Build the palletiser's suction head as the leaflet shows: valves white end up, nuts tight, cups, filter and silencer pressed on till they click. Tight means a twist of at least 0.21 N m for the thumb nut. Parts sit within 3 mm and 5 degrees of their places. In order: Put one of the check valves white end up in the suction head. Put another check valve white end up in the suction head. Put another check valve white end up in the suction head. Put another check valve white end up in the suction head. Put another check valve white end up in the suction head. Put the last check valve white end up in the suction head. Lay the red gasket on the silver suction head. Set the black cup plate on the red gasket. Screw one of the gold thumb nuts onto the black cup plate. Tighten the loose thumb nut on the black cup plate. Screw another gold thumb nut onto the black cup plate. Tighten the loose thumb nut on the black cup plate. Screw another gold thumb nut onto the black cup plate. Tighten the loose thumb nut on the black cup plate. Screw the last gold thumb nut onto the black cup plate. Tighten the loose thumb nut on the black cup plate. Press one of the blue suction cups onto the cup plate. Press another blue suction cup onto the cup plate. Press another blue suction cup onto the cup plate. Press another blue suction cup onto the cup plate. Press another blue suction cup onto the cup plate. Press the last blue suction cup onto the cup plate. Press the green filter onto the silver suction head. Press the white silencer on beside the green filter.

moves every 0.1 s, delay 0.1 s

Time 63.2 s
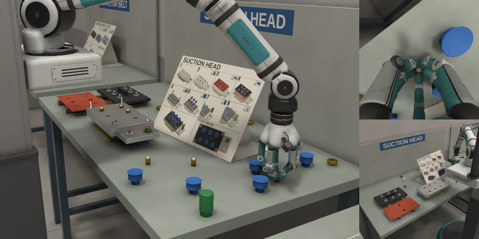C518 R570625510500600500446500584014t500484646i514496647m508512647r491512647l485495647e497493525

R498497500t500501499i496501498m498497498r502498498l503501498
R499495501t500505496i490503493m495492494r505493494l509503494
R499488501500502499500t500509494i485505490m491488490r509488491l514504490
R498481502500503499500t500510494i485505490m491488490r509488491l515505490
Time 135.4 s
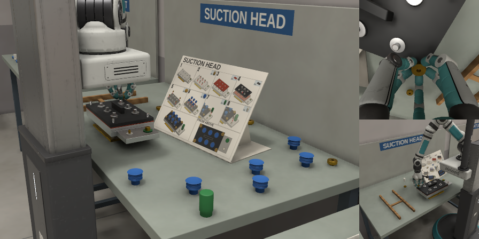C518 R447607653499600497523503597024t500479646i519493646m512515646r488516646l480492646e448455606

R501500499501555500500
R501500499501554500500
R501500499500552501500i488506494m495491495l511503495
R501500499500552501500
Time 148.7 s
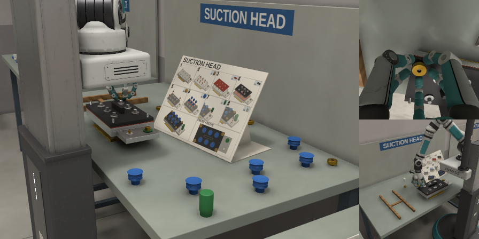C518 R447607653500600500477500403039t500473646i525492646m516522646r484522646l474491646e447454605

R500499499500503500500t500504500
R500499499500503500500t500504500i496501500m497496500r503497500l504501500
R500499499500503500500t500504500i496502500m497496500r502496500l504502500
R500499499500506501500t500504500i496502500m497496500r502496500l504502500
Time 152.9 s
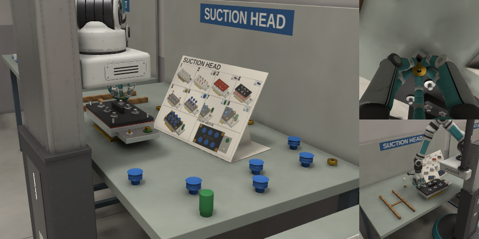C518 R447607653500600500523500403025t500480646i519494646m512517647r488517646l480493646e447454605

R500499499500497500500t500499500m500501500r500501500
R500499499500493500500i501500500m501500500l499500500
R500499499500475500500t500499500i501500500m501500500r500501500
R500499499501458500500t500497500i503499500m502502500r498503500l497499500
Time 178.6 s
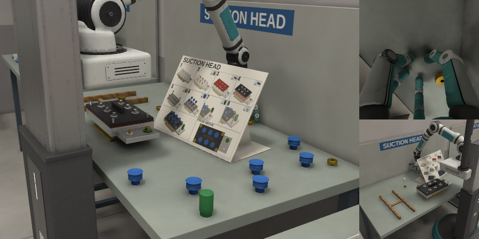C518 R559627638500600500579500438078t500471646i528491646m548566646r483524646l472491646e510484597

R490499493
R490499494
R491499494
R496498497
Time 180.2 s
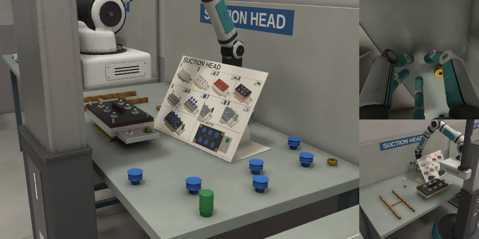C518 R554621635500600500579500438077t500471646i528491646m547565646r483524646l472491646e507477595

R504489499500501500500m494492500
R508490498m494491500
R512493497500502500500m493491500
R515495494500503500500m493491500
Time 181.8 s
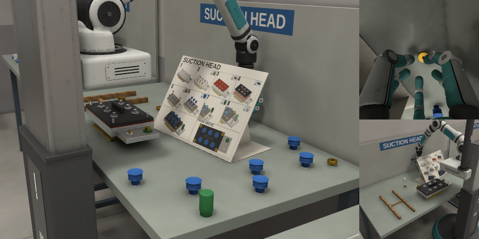C518 R566616630500600500574500433042t500474646i524492646m520528646r485521645l476492646e511477591

R503510501i504499501m498497501r498503501
R505516502501500500500m498497500
R506520502
R504520501
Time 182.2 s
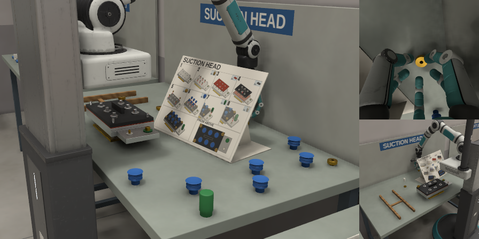C518 R568621631500600500574500433044t500470646i528491646m518525647r483524647l472491646e513481592

R502516500
R500509499
R499503499
hold
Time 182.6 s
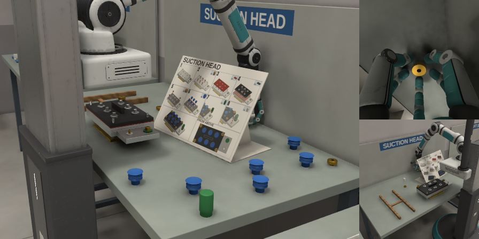C518 R569628632500600500574500433043t500470646i528491646m517524646r483524647l472491646e515487593

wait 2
Rt500503500i497501500m498497500r502497500l503500500
Rt500504500i496501500m497496500r503496500l504501500
R500499499500499500500t500504500i496501500r503496500
Rt500504500i496501500m497496500r503496500l504501500
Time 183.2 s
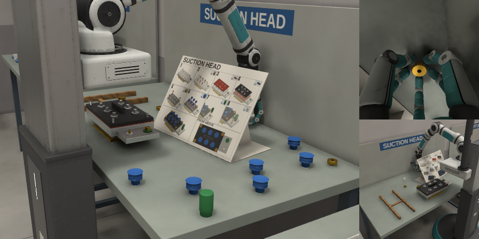C518 R569628632500600500575500433037t500473646i525492646m516521647r485521647l474492646e515487593

R500499499500499500500t500504500i496501500m497496500r503496500l504501500
Rt500504500i496501500m497496500r503496500l504501500
R500499498500499500500t500504500i496501500m497496500r503495500l504502500
Rt500504500i495502500m497496500r500499500l504502500
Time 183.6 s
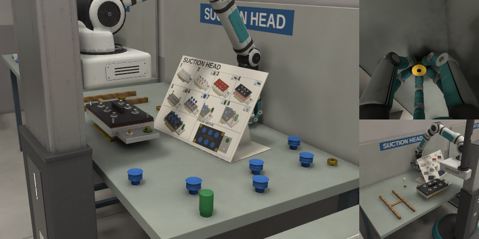C518 R569628632500600500575500434028t500478647i521493647m513517647r488517647l479493646e515487593

R499497499t500499500i500500499m500500499l504502500
R499495499501499500500t500504498i495502497m497495497r505494497l504501498
R498488500501497499500t500509496i488504494m492489493r509487493l511503494
R495480502500493500500t500513494i482506491m488484490r512483489l517505490
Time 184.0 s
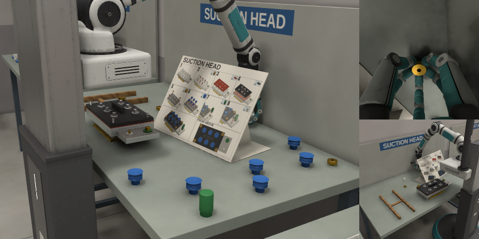C518 R568626632500600501577501436026t500478647i521493646m512516647r488516647l480493647e515486593

R481473511500480500500t500513493i482506490r512484489l517506490
R465471519500467500500t500513493
R453472526500462500500i483505490l516507490
R448477529500461500500m490485490
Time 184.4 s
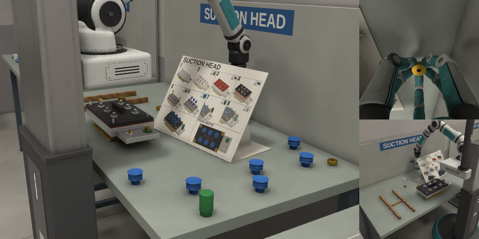C518 R558615639500600501595500468023t500479646i520494646m511516646r489516647l481493646e508477594

R445481530500460500500i483504490
R445484529499459500500
R446486527500458500500
R449488524500457501500
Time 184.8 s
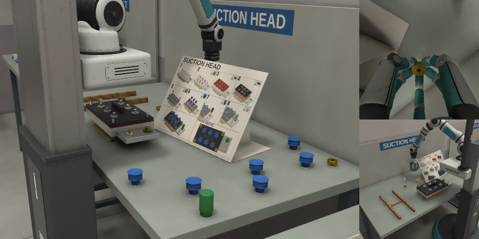C518 R534607653501600500596499529023t500479646i520494646m511515646r489516647l481494646e494467600

R455490519500456501500
R460493514500456500500
R464494510500456500500
R467496506500455500500
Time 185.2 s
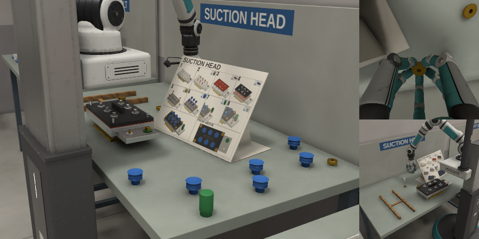C518 R514604661501600500556499583023t500479646i520494646m511515646r489516647l481494646e482463604

R470496503500455500500
R472496501500456500500
R473497499500456501500i483504491r510483489
R473497496500456501500
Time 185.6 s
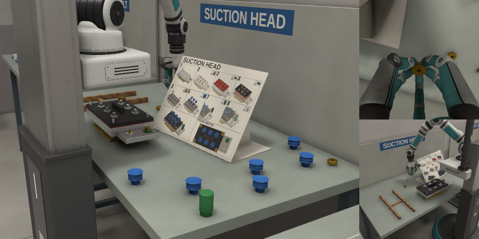C518 R501603663501600501491499600023t500479646i520494646m511515646r489516647l481494646e475460605

R473496494500456500500
R472496492500455500500
R470495491500455500500
R469494489500456500500
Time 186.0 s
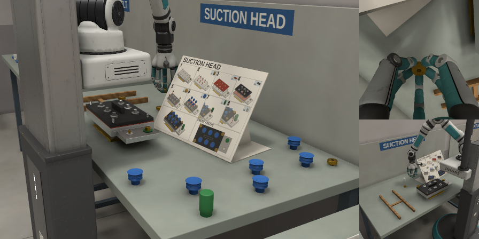C518 R487601661500600501424500565023t500479646i520494646m511515646r489515647l481494646e468456604

R468494488500456500500
R466493487500456500500
R464492486500456500500
R462492485500455500500
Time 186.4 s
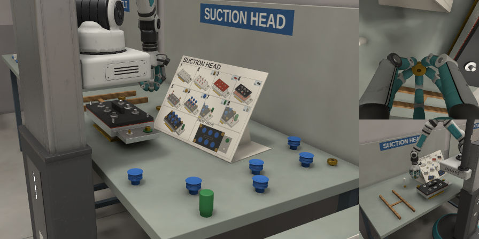C518 R474599656500600501401500511023t500479646i520494646m511515646r489515647l481494646e462452601

R460491484500455500500
R459491483500456500500
R456491482500456500500
R453490481500456500500
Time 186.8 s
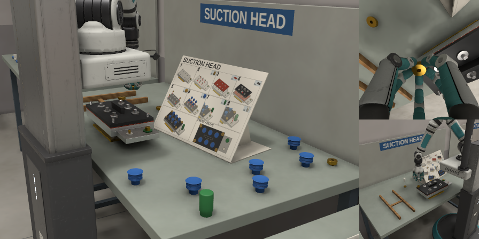C518 R456596650501600501416501445023t500479646i520494646m511515646r489515647l481494646e453447596

R450490481500456500500
R447492481499456501500
R448495482499458501500i483503491m489486490r511484489
R453498484500463500500
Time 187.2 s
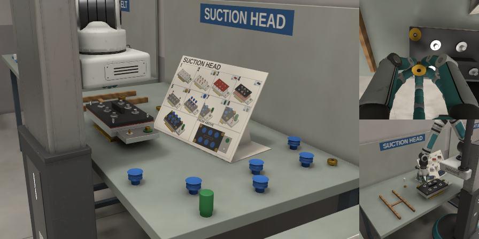C518 R433592642501600500470501405023t500479646i520494646m511515646r489515647l481494646e442443590

R464504488500476501500
R476509492500490501500
R489507496500497501500
R497501498
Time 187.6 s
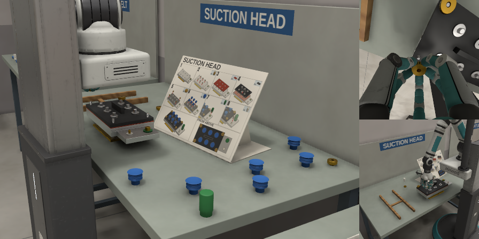C518 R419595638501600501500501400023t500479646i519493646m511515646r489516647l481494646e434443589

hold
hold
R501507499
R501516499500500499500
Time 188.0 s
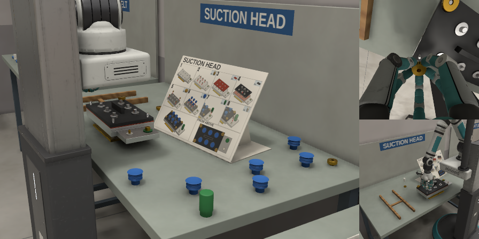C518 R418595638500600501500501400023t500479646i519493646m511515646r489516647l481494646e434443589

R501519499
R500518499
R501513498
R501508498
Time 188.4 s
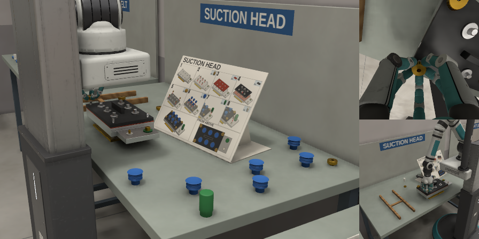C518 R418604638501600500501500400023t500479646i519493646m511515646r489516647l481494646e431448595

R501506499
R500506499
hold
hold
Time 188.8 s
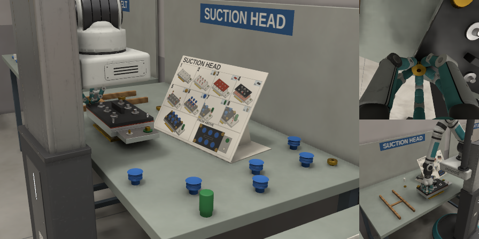C518 R418607637501600501500501400023t500479646i520494646m511516646r489516647l481494646e430450598

R501499500
hold
R501499500500504500500i484502492m491486491r509484490l515507491
R501499500500521500500t500511494i485502493m491487492r508485491l514506492
R500499500500540500500i486502494m492489493r508486492l513505493
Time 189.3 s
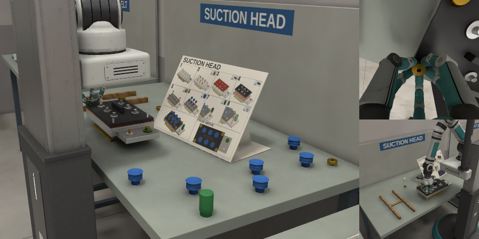C518 R418607637501600500494500400023t500479646i519493646m512515646r489516647l481494646e431450598

R500500500500550499500t500510495i487502494r507487492l512505493
R501500500500552499500m492490494r507487493
R501500500501552500500i487502494l511504494
R501500500501552500500m492491494r507488493
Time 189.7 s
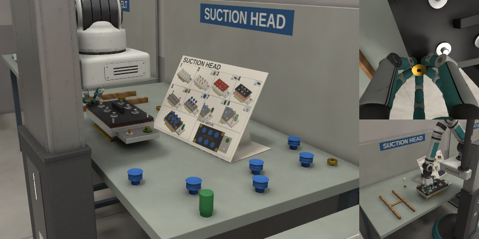C518 R418607638502600499427501431024t500479646i520493647m512515647r489516647l481494646e430451598

R501500500500552500500t500509495i488503494l511503494
R501500500500553500500r506488493
R501500500500553500500m491491494
R501500500500553500500
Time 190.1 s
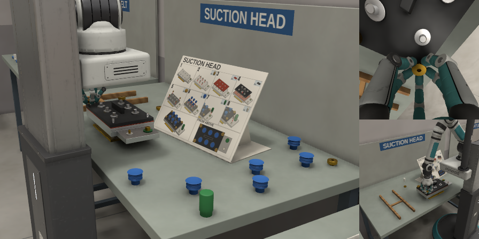C518 R418607638501600499401501515024t500479646i520493647m512515647r489516647l481494646e431451599

R501500500500554500500
R501500500500555500500
R501500500500555500500
R501500500500554500500
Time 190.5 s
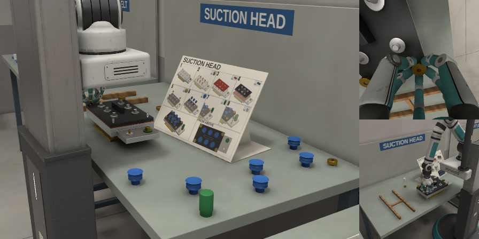C518 R418607638500600498436501577024t500479646i520493647m512515647r489515647l481493646e431451599

R502500499500553500500
R502500499500552500500
R501500499500552500500
R501500499500552500500
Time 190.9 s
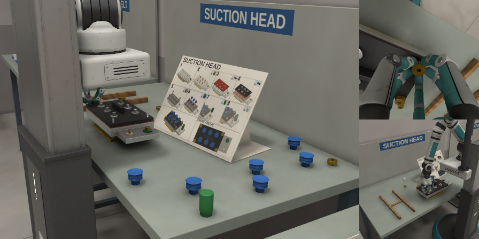C518 R419607638499600499512501599024t500478646i520493647m512515646r489515647l481493646e431451599

R501500499500551500500
R501500499500550500500r506490495
R501500499500550500500
R501500499500550500500
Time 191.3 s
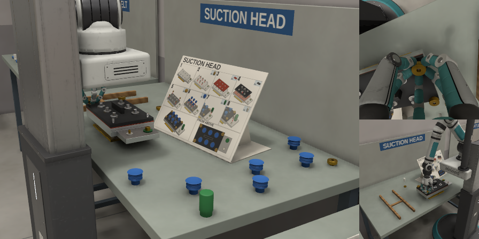C518 R419607638498600500578501562024t500478646i520493647m511515646r488515647l481493646e432451599

R501500499500549500500
R500500499500548500500
R500500499500548500500
R500500499500548500500m493491494r507489493
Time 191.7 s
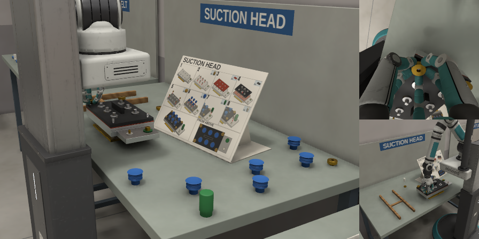C518 R419607638499600501599501483024t500479646i519493646m511515646r488515647l481493646e431450599

R500500499500548500500
R500500499500548500500
R500500499501548500500
R500500500501534499500
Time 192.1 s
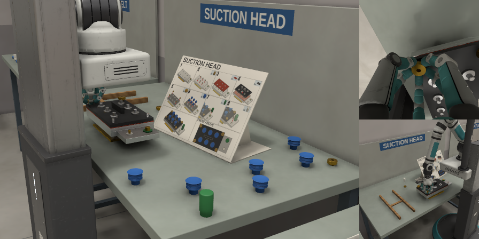C518 R419607637500600501561501421024t500479646i519493646m511515646r488515647l481493646e431450598

R500500500500514500500
hold
hold
R501499499500500500500
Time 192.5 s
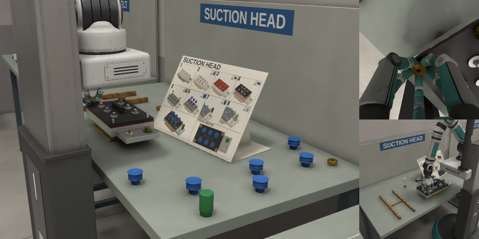C518 R419607637500600501551501414024t500479646i520493646m511515646r488516647l481493646e431450598

hold
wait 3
R500500500500498500500t500505498i494501497m496495497r503494497l506502497
R500500500500497500500t500501500i499500500m500499500r500499500l501500500
R501500500500497500500t500499500i501500500m501500500r500501500l499500500
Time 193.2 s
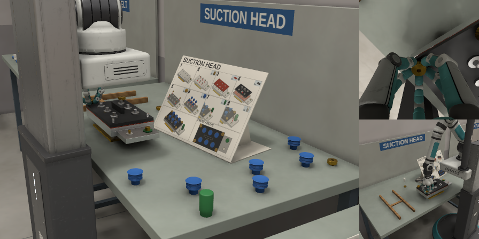C518 R419607637500600501553501415025t500479646i520493647m511516647r488516647l481493646e431450598

R501501500500494500500m501500500r500501500
R501501500500478500500t500499499i501499499m501501499l499500499
R501500499500461500500t500498500i501499500r500501500
R501499499500453500500t500496500i504498500m502503500r498503499l496499500
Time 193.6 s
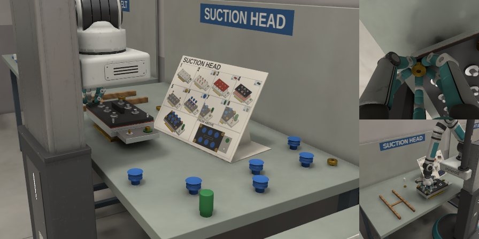C518 R419607638500600501572500430028t500477646i521493646m513517646r487517647l478492646e431451599

R501499500500452500500m502503500
R501499500500452501500m502503500l498500500
R500499499500451501500m502502500r498503500l499500500
R500499499500450500500i501500500
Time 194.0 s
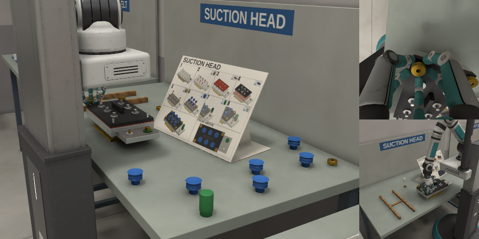C518 R419607638499600500600501497035t500473646i525491646m515520646r485520646l476492646e431451599

R500499500500450500500m501501500
R501499500500449500500l499500500
R501499499500449500500
R500499499500450500500
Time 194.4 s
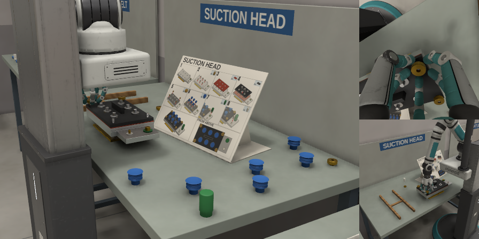C518 R419607638499600500573501568038t500473646i525491646m516521646r484522646l475492646e431451599

R500499500500450500500
R500500500500449500500
R500500499500448500500
R500499499500447500500
